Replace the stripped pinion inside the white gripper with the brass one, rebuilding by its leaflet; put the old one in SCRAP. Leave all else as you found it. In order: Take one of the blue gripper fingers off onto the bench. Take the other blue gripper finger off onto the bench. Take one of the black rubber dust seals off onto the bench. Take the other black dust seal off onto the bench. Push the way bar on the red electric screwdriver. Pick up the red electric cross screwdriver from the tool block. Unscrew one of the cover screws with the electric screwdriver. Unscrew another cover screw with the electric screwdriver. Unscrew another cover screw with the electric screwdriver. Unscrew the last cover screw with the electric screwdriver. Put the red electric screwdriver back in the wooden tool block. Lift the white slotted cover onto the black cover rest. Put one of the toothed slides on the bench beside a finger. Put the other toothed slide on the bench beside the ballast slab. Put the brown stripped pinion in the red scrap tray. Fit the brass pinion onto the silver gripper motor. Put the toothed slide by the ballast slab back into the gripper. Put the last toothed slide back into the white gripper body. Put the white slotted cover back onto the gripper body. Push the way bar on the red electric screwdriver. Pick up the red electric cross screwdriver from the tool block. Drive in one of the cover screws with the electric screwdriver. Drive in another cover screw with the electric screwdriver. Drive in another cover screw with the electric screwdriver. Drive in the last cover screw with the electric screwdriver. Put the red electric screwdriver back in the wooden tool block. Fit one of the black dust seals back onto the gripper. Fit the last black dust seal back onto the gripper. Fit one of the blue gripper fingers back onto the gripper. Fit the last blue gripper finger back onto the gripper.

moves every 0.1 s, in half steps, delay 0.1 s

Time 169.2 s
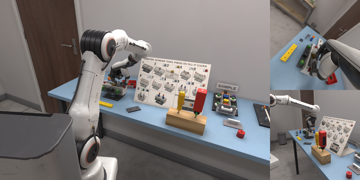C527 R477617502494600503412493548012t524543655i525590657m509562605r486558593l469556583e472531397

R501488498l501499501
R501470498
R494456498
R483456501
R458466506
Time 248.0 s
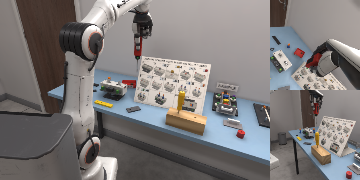C527 R510553497502600501508499600036t519537676i533592678m509595678r485561579l469559572e465523377

R589492443498512499500
R585494441498512499500
R584496435499512497500
R583498434499512497500t502538487i498481494
R580502430498512499500
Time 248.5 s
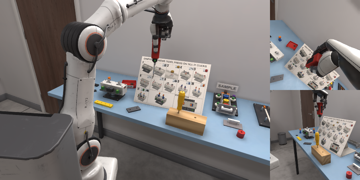C527 R533552480502600501519499598036t519537676i533592678m509595678r485561579l469559572e467523373

R575504431498510499500
R574506429498510499500
R572508425498512499500
R568514423498512499500
R567516422497512498500
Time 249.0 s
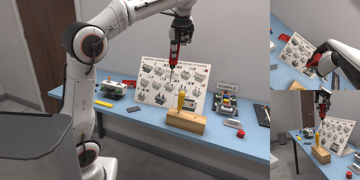C527 R556555458502600501530498595036t518537676i533592678m509595678r485561579l469559572e469522369

R562518421498510499500
R562524418498510499500
R555532421498512499500
R551540424498512499500
R544550431498510499500
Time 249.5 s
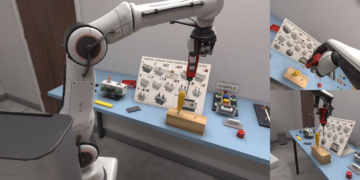C527 R571562439502600501539498592036t518537676i533592678m509595678r485561579l469559572e469522366

R537562438497510498500
R523562460497510498500
R510550480498508499500
R502526494t505537488
hold
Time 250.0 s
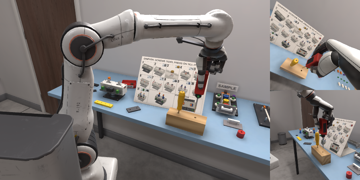C527 R578578427502600500546499589036t518537676i533592678m509595678r485561579l469559572e468522364

hold
hold
hold
R496496502
R494496501
hold
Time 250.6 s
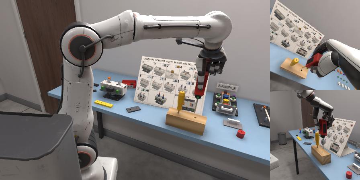C527 R578578427503600500546499589036t518537676i533592678m509595678r485561579l469559572e468522364

R497496501
hold
hold
R504504486500508500500
R508512477500516500500
R505514482500512500500
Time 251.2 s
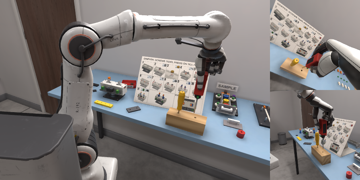C527 R578578426502600499548499588036t518537676i533592678m509595678r485561579l469559572e467522364

R500512496
R500512500
R498514499
R498508499
hold
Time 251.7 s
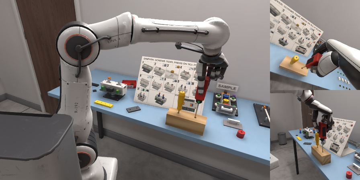C527 R579583424502600499553500585036t518537676i533592678m509595678r485561579l469559572e466522363

R497496501
hold
R497500501t506537487
R498516499
R498536499
R498550499
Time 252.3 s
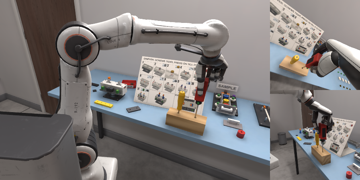C527 R579585424502600499552500585036t519537676i533592678m509595678r485561579l469559572e466522363

R498554499
R498542499
R498526499
R497510501
hold
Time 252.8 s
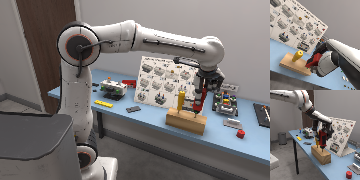C527 R579597424502600499552499585036t519537676i533593678m509595678r485561579l469559572e467522363

hold
R498496499
R498498499t503529492i498485496m500487496
Rt501510498i499495499m500496499
Rt500499500i500501500m500501500
Rt500499500i500501500
Rt500499500i500502500m500502500
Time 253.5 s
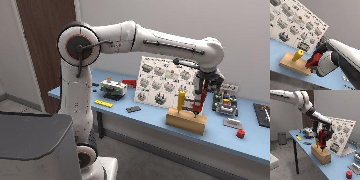C527 R579598424503600499552499585038t519536676i533594679m509596678r485561579l469559572e467522363

Rt500499500i500502500m500502500
Rt501495499i500507499m500505499r500499502l500499502
Rt502490500i500511500m500510500
Rt502492500i500510500m500507500r500497508l501497507
Rt501496501m500504500r500498505l501498504
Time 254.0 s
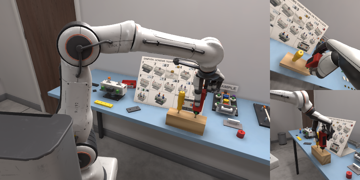C527 R579598424502600499552499585056t520528676i533604678m509605678r486560581l468558574e467522363

Ri501501500r500496506l501498508
Rr500497505
Rt501501500l501499506
Rr500500503
Rr500501502
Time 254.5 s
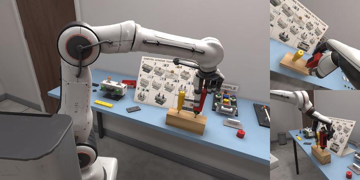C527 R579598424502600499552499585060t521526677i534607678m509607678r486555591l469555584e467522363

Rr500501502
Rr500501502
R498496499
R498482499r500501501
R499464502
R499444502
R497434501
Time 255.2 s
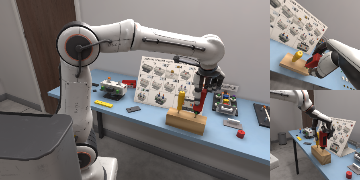C527 R579593424502600499553499585059t521526677i534606678m509607678r486557594l470555585e466522363

R498438499
R498450499
R500472500
R500492500
hold
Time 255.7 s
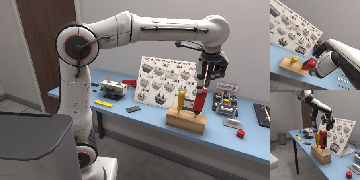C527 R579580424503600499553499585059t521526677i534606678m509607678r486557594l470555585e466522363

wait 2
Rt500496501i499506501m499494497
Rt500483502i496520502m498476482
Rt500469501i493529501m499458454
Rt500465498i492533497m500465441
Rt500475496i491522495m502481454
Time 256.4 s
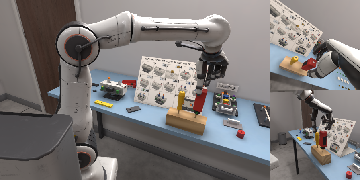C527 R579580424502600499553499585073t521509679i530626681m507580657r486557594l470555585e466522363

Rm501497475
Rm501500489
hold
hold
hold
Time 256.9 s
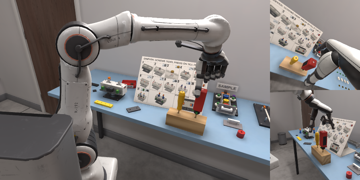C527 R579580424502600499553499585100t521484675i521648676m509562606r486557594l470555585e466522363

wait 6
R482486510502498501500t500511501i500487502
R462476523502494501500t500516501i500482502
R436480540501490498500t500516501i500482502
R420492551500488500500t500513500i500486500
R412498555502486501500t500514500i500487500
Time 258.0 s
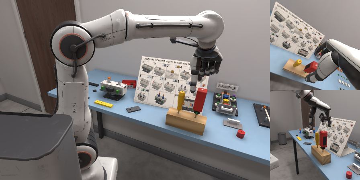C527 R572577429502600500549499587076t521499676i521631678m509562606r486557594l470555585e462521362

R408502558502486501500t500514500i500488500
R410504556502486501500t500513500i500487494
R408506558502486504500t500510497i500488488
R411510557502486504500t500510491i502488481
R411512557502486504500t501510484i502489485
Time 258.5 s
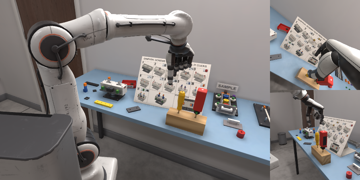C527 R545578446502600501536498593042t521521675i521607669m509562606r486557594l470555585e450521356

R410512559503486502500t501507486i502492491
R412510555503488502500t501503491i501497497
R410512556503486502500t501505493i500498499
R411514557503486502500t501504495i500499500
R412516555502486504500
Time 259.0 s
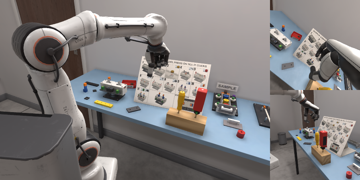C527 R523582461501600502525498597028t523531658i524597656m509562606r486557594l470555585e448522351

R411516557502486504500t500502499
R411516557503486502500t500502500
R410518559503486502500t500503500
R414518557505488503500
R414520557505488503500
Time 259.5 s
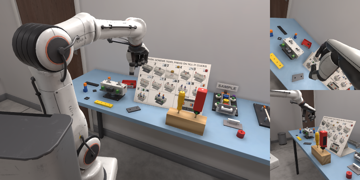C527 R499586477500600502512498599023t523535655i524597656m509562606r486557594l470555585e451522351

R412520555503486502500
R411522557502486504500
R415524555504486505500
R415528555505486503500
R415528555505488503500
